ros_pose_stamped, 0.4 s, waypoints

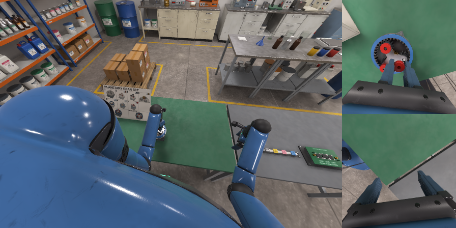R 561 -170 210, 6 6 -100, 100 -2 6, 94. L 407 342 134, 0 0 -100, -15 -99 0, 27. Base. Camera 92 38 907, 50 31 -81, 53 -85 0
right_pose: {position: {x: 0.5609, y: -0.1701, z: 0.2097}, orientation: {x: 0.714, y: 0.699, z: 0.042, w: 0.001}}
right_gripper: {position: 0.0940}
left_pose: {position: {x: 0.4071, y: 0.3415, z: 0.1339}, orientation: {x: -0.997, y: 0.076, z: 0.002, w: 0.002}}
left_gripper: {position: 0.0269}
base: {forward: 0.0000, left: 0.0000, turn_left: 0.000}

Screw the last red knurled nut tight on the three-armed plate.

right_pose: {position: {x: 0.5609, y: -0.1700, z: 0.2096}, orientation: {x: 0.714, y: 0.699, z: 0.042, w: 0.000}}
left_pose: {position: {x: 0.4067, y: 0.3275, z: 0.1268}, orientation: {x: -1.000, y: -0.005, z: 0.001, w: 0.001}}
left_gripper: {position: 0.0220}
base: {forward: 0.0001, left: 0.0000, turn_left: 0.000}
